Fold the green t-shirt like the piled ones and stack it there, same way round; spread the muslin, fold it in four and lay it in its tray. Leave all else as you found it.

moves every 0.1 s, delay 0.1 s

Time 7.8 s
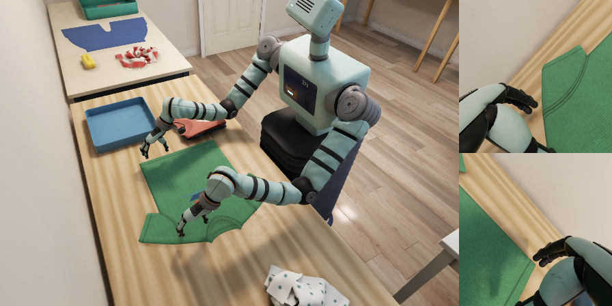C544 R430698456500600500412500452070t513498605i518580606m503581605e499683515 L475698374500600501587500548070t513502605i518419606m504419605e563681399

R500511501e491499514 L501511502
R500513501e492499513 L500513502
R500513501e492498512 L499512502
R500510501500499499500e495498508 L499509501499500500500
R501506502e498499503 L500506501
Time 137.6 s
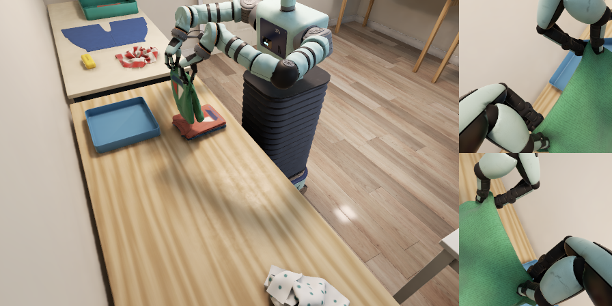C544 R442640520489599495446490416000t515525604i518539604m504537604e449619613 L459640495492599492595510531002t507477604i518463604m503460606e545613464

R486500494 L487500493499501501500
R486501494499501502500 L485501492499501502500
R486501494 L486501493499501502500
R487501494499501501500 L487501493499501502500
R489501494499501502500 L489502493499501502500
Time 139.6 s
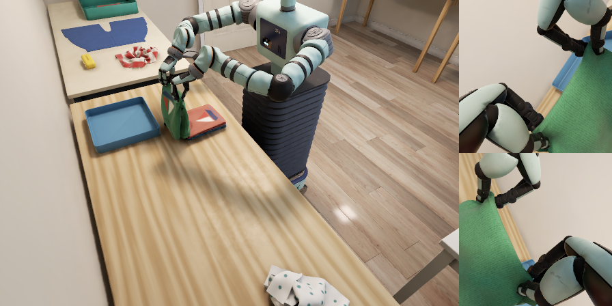C544 R435657517478597488447478418000t515525604i518539604m504537604e451633615 L452657492481597485593523528002t507476604i518463604m503460606e545627465

R516510509499500502500 L516510509498500502500
R516510509498500502500 L517510509498500502500t511458477
R516510509498500502500 L516509509499500503500
R516510510498501502500 L516509509499500503500
R515509509499501503500 L515509508498500502500
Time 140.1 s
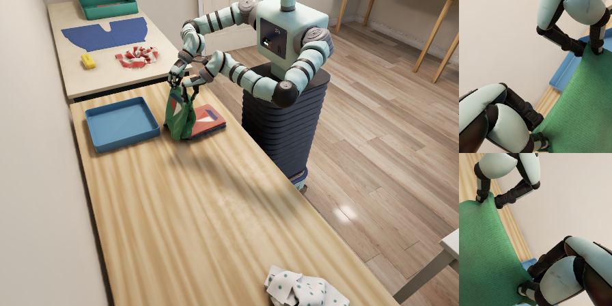C544 R443663522474595485447473420000t515525604i518539604m504537604e452639620 L460663497476595482592529527002t507476604i518463603m503460606e550633464

R513508507499500503500 L513508507498500502500
R510507506 L510506506
R508505505499500501500 L508504504499500501500
R506503503t504540477 L506502503
R504501502 L504501502e502499498
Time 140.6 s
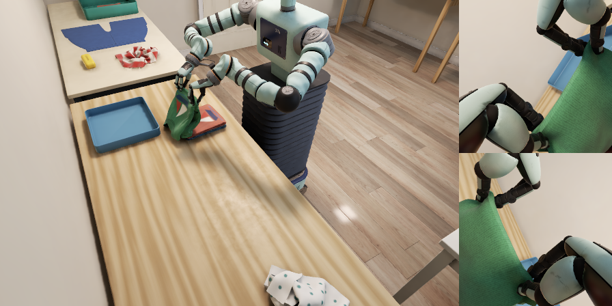C544 R448666525470594483448469420000t515525604i518539604m504537605e453643623 L464666500473594480591531527002t507476604i518463603m503460606e552637464

L503499501500501501500
R502499501i495473481
hold
L501499500
hold
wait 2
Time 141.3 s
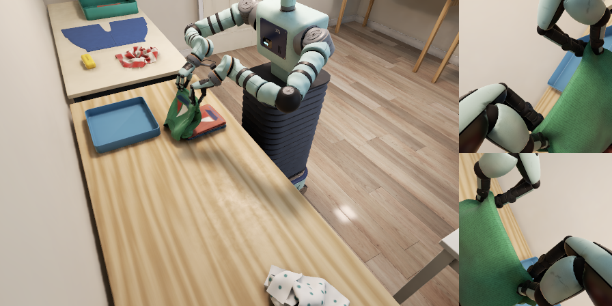C544 R448666525470594483448470420000t515526604i518539604m504537605e453643623 L465666500473594480591532526002t507476604i518463603m503460606e552636463

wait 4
R502499500499500501500 L503499500499500500500
R504501500 L505501500
R507503502499500501500 L506502502499500501500
R508504504499500502500 L508503504499500502500
R510506506499500503500 L510506506499500503500
R512508508498500503500 L512508507498500503500
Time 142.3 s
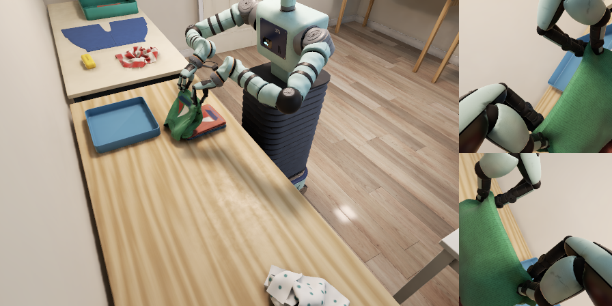C544 R451668526467593482449467420000t515526604i518539604m504537605e455646624 L467668501471593478590535526002t507476604i518463603m503460606e554639463

R513510508498500503500 L514509508498501503500
R514511508498500504500 L514511508498501503500
R514511508497500504500e505510507 L514512508497500504500
R513512509498500504500 L514511508497500504500
R512513508498500503500 L513512508498500503500e506510502
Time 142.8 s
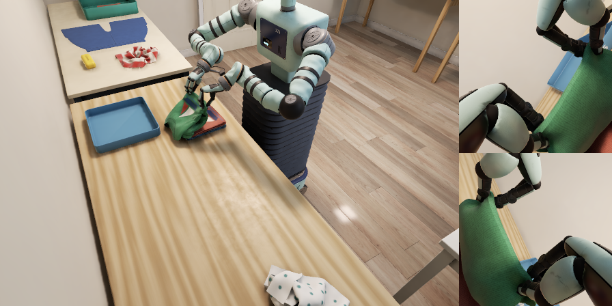C544 R458674530461589477452460422000t515526604i518539604m504537605e458653628 L474675505465590474588542524002t507476604i518464603m503460606e558647464

R512513508498500503500 L513513507498500503500
R512513508498500504500 L512513507498500504500t511458477m502517489
R512513507498500504500 L512513507498500504500
R512513507498500503500 L512513506498500503500
R511514507498500503500 L511514506498500503500
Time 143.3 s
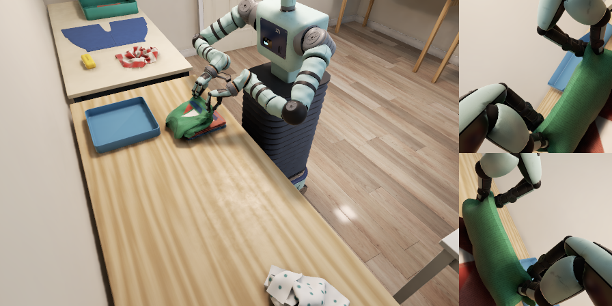C544 R464682534456586474454454424000t515526604i518539604m504537605e463660632 L480682509459586470585548522002t507476603i518463604m503460607e562654467

R510515506498500503500 L511514506498500503500
R509515506498500503500 L511515506498500502500e505508503
R509514506 L509514506498500502500
R508513506499500502500e504505504 L508513505498501502500
R507511504 L507511503499501502500
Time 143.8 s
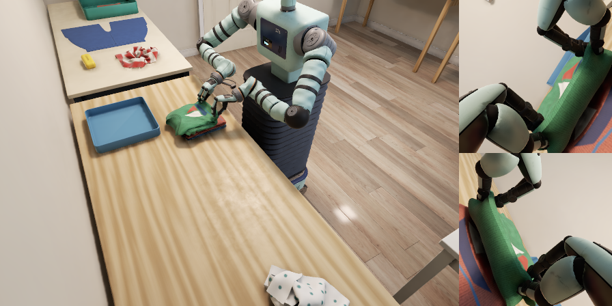C544 R469691538452583471457449426000t515526604i518539604m504537605e467666635 L485691513455583467582553521002t507476603i518463604m503459607e565660469

R505509503499500501500 L506508502
R503506502 L504505502
R502503502500500501500 L503503501
hold
L501501500500500500500
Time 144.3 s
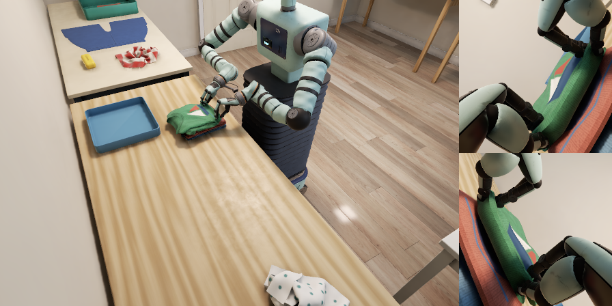C544 R471694539450581470458447426000t516526604i518539605m504537604e468667636 L487694514454582467582554520002t507476603i518463604m503459607e567661470

hold
hold
R501499501501499499500 L501499500
R502498502 L502499500
R504497502 L504498501
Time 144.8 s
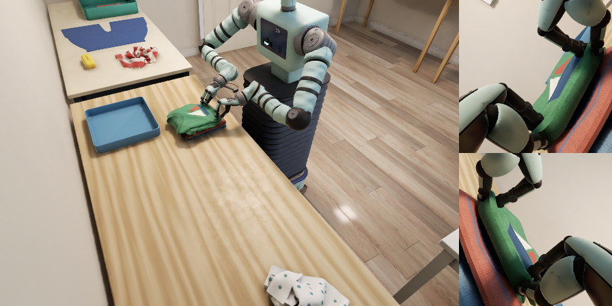C544 R471694539451582471458448426000t516526604i518539605m504537604e468667636 L487694514453582467582554520002t507476603i518463604m503459607e567662470

R506497503 L506497501
R507498503 L508498502
R508499503 L508499502
R507499502 L507500502
R505499502 L505500501
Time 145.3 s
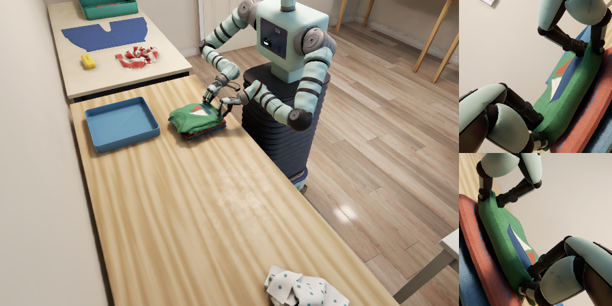C544 R474694540451582471458448426000t516526604i518539605m504537604e470669637 L490693515453582467582554520002t507476603i518463604m503459607e569663470

hold
L502499500
hold
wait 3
R500498500t503539478i495473482 L500499500t511459478i496524483m502517489
R500497499t501531486i497484490m500496496 L500498499t509467486i498514491m501508493
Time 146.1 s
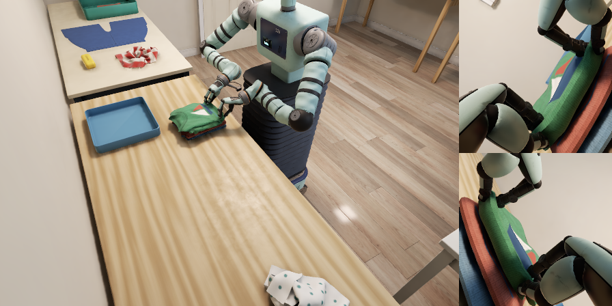C544 R475694540451582471458448426000t516526604i518539605m504537604e470669637 L491694515453582467582554520002t507476603i518463604m503459607e569663470

R500497499t498509497i500508501m500514501 L500497499t507489498i500492501m500489500e496495498
R500497499t497491501i500521501m500523501 L499496500t506508501i500479502m501482499
R499496499t497487501i499521501m501521501 L499496500t506512501i500477500m501481499
R499496499t498484501i499519498m502518500 L499496500t503515501i500479499m501484498
R500496499t499493500i499508499m501508500 L499496500t501507500i500490499m500492499
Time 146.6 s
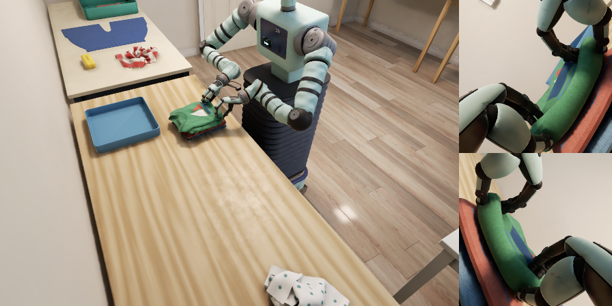C544 R474692539451582471458448426033t513516605i518562606m503561605e470669636 L490692515454582467582554520032t513483604i518438605m503439605e568662470

R501496499t500499500i500502500m500503500 L499496500t500502500i500498500m500498500
R501497499i500498501m500499500 L499497500t499499500
R500497499 L499497500
R500496500i500499500e497497498 L500496501i500501500
R502495501e497497499 L502496502
